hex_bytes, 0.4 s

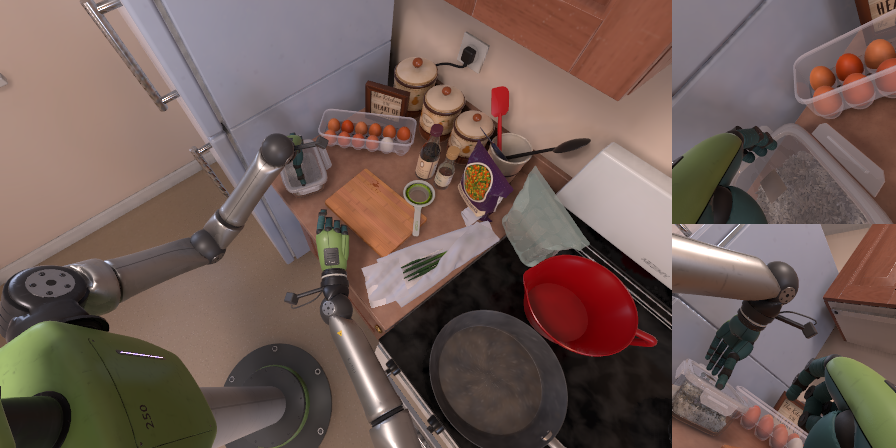R -82 737 368, -5 56 83, -3 -83 56, 41, tips 15 8 117, 15 86 118, 6 44 74, -10 40 66, -22 39 60. L -160 758 589, 7 100 1, 12 0 -99, 96, tips 16 25 116, 21 -118 116, 5 -120 117, -12 -120 113, -28 -115 94. Camera 830, -7 89 45, 100 8 0

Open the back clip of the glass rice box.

8618AB9947D68008009198008008008008008008008008008008008008008008008058028008008008000007F57FF8038008008007F68128087FA809810800800800
